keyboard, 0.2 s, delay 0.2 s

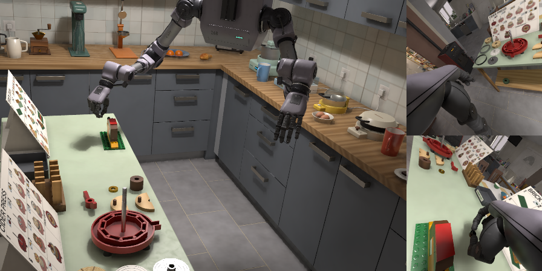R -394 762 1841, -1 100 0, -41 0 -91, 3, tips 15 32 108, 22 57 109, 5 44 64, -12 42 57, -28 39 52. L 331 551 1351, 0 100 0, 41 0 91, 96, tips 15 12 123, 26 -105 124, 5 -106 125, -16 -106 122, -40 -102 103. Base. Camera 1730, 4 40 92, 99 -10 0

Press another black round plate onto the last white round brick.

R> d12 f5 w35 x3
